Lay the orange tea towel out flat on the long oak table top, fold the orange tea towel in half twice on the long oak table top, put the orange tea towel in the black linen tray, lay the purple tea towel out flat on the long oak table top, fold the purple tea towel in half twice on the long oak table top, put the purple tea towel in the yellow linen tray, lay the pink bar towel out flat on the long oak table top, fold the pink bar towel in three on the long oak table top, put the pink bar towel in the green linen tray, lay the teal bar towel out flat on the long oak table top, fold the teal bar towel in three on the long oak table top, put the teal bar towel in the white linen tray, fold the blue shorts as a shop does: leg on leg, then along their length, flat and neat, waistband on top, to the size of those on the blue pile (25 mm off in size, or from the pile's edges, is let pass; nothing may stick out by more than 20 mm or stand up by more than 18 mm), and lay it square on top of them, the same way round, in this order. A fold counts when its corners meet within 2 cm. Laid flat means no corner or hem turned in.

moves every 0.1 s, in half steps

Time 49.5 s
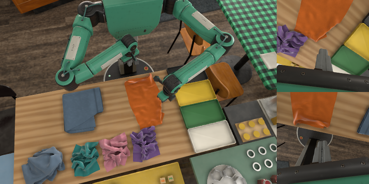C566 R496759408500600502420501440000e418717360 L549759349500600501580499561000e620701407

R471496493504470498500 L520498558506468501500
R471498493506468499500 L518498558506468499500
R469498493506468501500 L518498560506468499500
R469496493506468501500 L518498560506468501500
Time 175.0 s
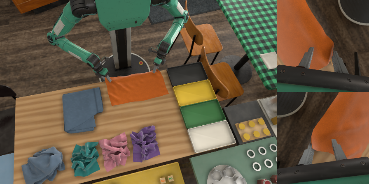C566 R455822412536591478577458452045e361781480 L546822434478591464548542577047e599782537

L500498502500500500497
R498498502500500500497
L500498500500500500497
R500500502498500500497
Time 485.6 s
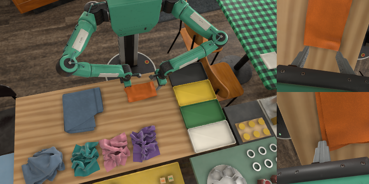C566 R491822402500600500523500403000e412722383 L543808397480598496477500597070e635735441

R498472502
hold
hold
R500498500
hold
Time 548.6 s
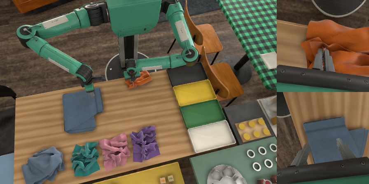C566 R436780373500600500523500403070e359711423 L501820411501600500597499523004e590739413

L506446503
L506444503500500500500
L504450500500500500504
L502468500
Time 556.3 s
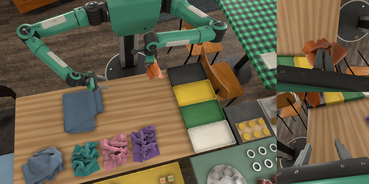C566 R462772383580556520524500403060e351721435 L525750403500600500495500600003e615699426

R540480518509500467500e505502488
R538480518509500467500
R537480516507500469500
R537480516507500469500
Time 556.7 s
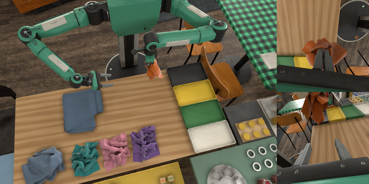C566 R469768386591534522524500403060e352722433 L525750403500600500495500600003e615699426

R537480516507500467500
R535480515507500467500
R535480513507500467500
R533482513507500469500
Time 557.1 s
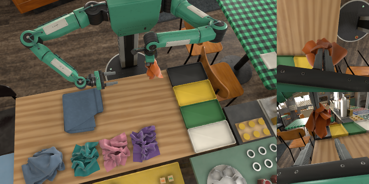C566 R477765388597509524524500403060e354727429 L525750403500600500495500600003e615699426

R521490510506500480500
hold
hold
hold
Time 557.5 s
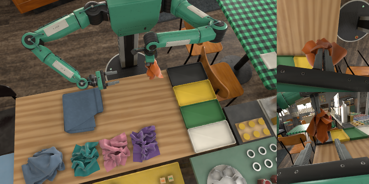C566 R478764389597503524524500403060e355729428 L525750403500600500495500600003e615699426

hold
hold
R502498504
hold
hold
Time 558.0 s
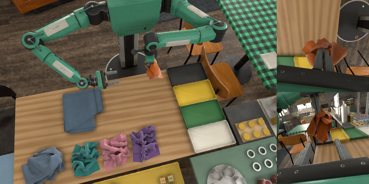C566 R478764389597503524524500403060e355729428 L525750403500600500495500600003e615699426

hold
hold
hold
R520496502486500497493e505516490
R536496504473502493500
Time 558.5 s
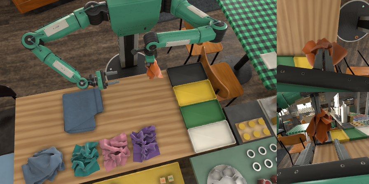C566 R480764389597503524524496403053e355730427 L525750403500600500495500600003e615699426

R542496502467500493493
R540492500467500493500
R540494502467500493500
R542494502467500493500
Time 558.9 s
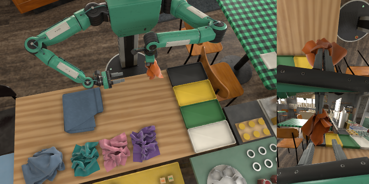C566 R488763389597504523523471407046e359733423 L525750403500600500495500600003e615700426

R542494502467500491500
R540494500467500491500
R540494502469502493503e523510474
R540494502469500493500
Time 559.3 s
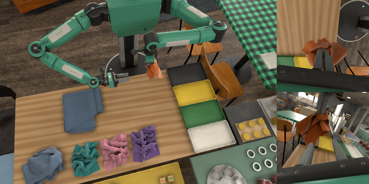C566 R497762389598503522520449417049e363736417 L525750403500600500495500600003e615700426

R540496502467500493495
R538496500467500493500
R538494502467500493500
R538494500467500493500
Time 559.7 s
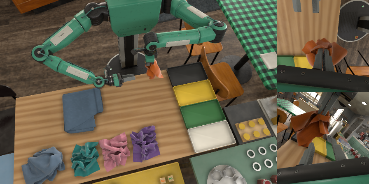C566 R505761388598503521517428432044e368740413 L525750403500600500495500600003e615700426

R540494502469500491500e526536482
R540494502469500491500e528544485
R540496502467502493500e530544485
R538496502469502493500e527538487 L502498502
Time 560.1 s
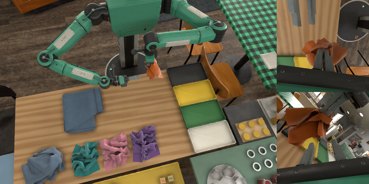C566 R514761388598502521512413452044e373748409 L525750403500600500495500600003e615700426

R524496502482500496500e519524492
R508496503494500497500e508510497
Re502504498
R500500502500500500500
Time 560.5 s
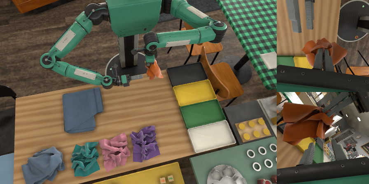C566 R516760388598501520509409459044e375751408 L525750403500600500495500600003e615700426

R502498502
hold
hold
hold
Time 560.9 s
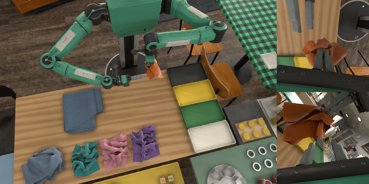C566 R516760388598501520510409459044e376751408 L525750403500600500495500600003e615700426

hold
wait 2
R520500506e515514491
R535500510e530524485
R543498510e536528483
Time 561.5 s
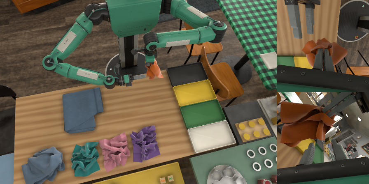C566 R521761389598501520510409459044e378753407 L525750403500600500495500600003e615700426

R543496510e534526483
R543496510e536524483
R541498512e536522483
R541498512e536516481
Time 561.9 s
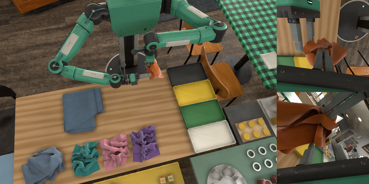C566 R530760391598501520510409459044e385758403 L525750403500600500495500600003e615700426

R539500510
R525498507
hold
hold
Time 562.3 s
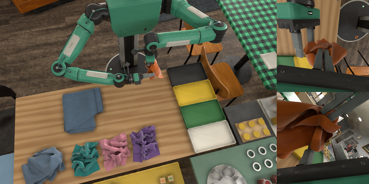C566 R534760391598501520510409459044e390759401 L525750403500600500495500600003e615700426

R500498502
hold
hold
hold
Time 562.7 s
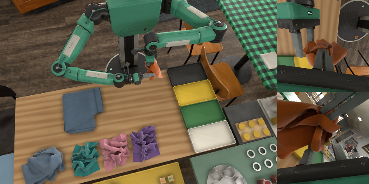C566 R534760391598501520510409459044e390759401 L525750403500600500495500600003e615700426

hold
hold
hold
hold
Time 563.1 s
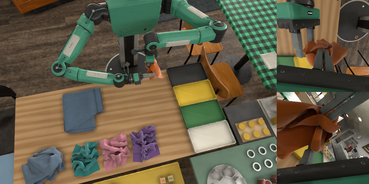C566 R534760391598501520510409459044e390759401 L525750403500600500495500600003e615700426

R500500502500500500493
hold
hold
R502498504500500502493
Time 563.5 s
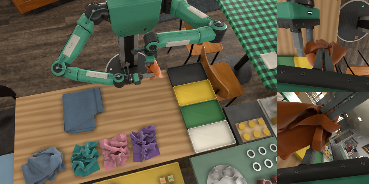C566 R534761391598501520510409459030e390759401 L525750403500600500495500600003e615700426

hold
R502498502498500500493
hold
R500498502500500500493
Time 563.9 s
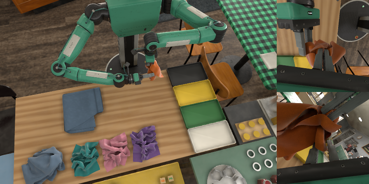C566 R534761391598502520510409459016e390759400 L525750403500600500495500600003e615700426

hold
R502498504500500500494
hold
R502498502500500500497
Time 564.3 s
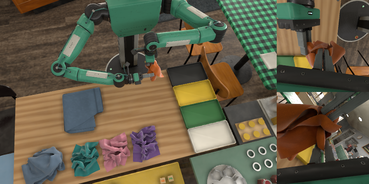C566 R535760391598502520510409459004e390759400 L525750403500600500495500600003e615700426

hold
R500498502500500500497
hold
hold
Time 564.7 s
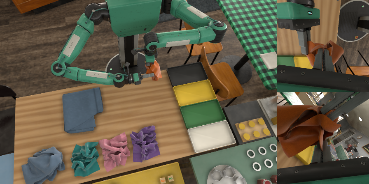C566 R534760391598502520510409459002e390759401 L525750403500600500495500600003e615700426

hold
hold
R502498502500500500504
hold
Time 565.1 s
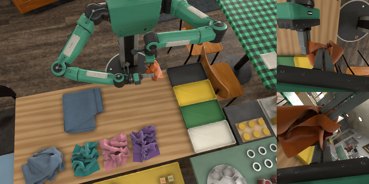C566 R534760391598502520510410459002e390759400 L525750403500600500495500600003e615700426

hold
hold
hold
hold
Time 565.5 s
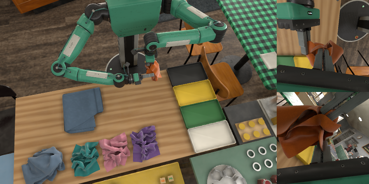C566 R535760391598502520510410459002e390759400 L525750403500600500495500600003e615700426

R494502495
R489506487
R490508483
R490506481
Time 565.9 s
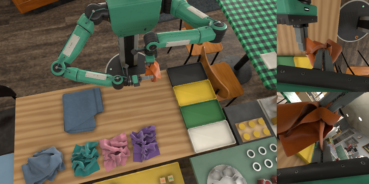C566 R533762388598502520510410459002e389760401 L525750403500600500495500600003e615700426

R492506483 L502498502500498500500
R492506483
R490506483
R490506483
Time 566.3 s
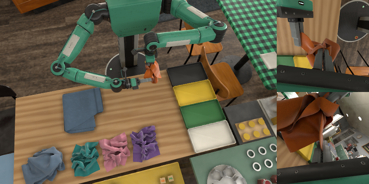C566 R530763384598502520510410459002e388761403 L525750403500600500494500600003e615700426

R490506483
R490506483
R487508487
R485508490
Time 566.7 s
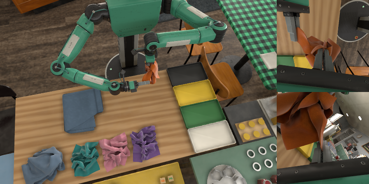C566 R527765380598502520510410459002e388762404 L525750403500600500494500600003e615700426

R483506492
R481506492
R481506490
R483506488
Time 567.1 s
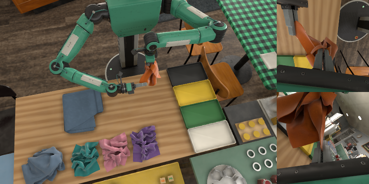C566 R523767378598502520510410459002e385763406 L525750403500600500494500600003e615700426

R483506488
R483506490
R481506492
R481506490
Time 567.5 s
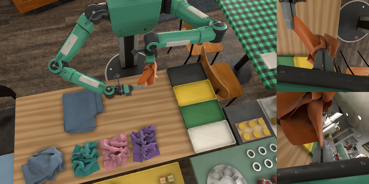C566 R519769375598502520510410459002e383763407 L525750403500600500494500600003e615700426

R481506488 L502498504
R483504488
R488502495
hold
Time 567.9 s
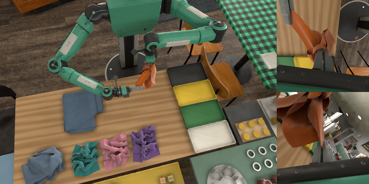C566 R516770373598502520510410459002e382764409 L525750403500600500494500600004e615700426

hold
hold
hold
hold
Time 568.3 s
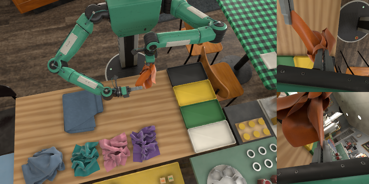C566 R516770373598502520510410459002e382764409 L525750403500600500494500600004e615700426

hold
hold
hold
hold
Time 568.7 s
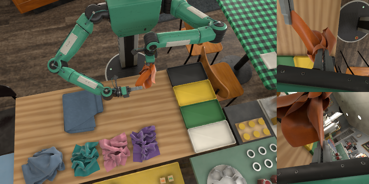C566 R516770373598502520510410459002e382764409 L525750403500600500494500600004e615700426

hold
hold
hold
hold
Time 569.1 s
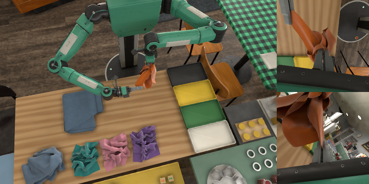C566 R516770373598502520510410459002e382764409 L525750403500600500494500600004e615700426

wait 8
R494500495
R489502491
R487502489
R487502491
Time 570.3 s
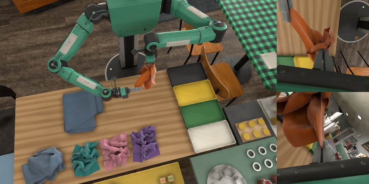C566 R514770372598502520510410459002e381764409 L525750403500600500494500600004e615700426

R487500491
R485500490
R485500488
R483500488
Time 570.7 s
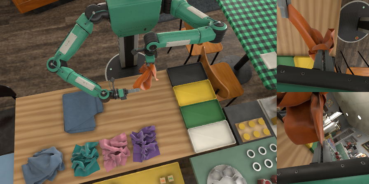C566 R512770370598501520510410459002e380763410 L525750403500600499494501600004e615700426

R483500488
R483502488
hold
hold
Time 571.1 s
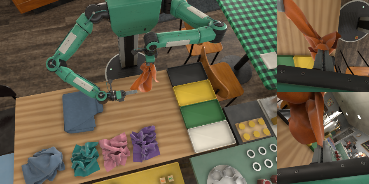C566 R508771367598502520510410459002e379763411 L525750403500600500494500600003e615700426

hold
hold
hold
hold
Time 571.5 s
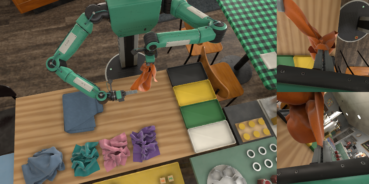C566 R509771367598502520510410459002e379763411 L525750403500600500494500600003e615700426

R500498502
hold
hold
hold
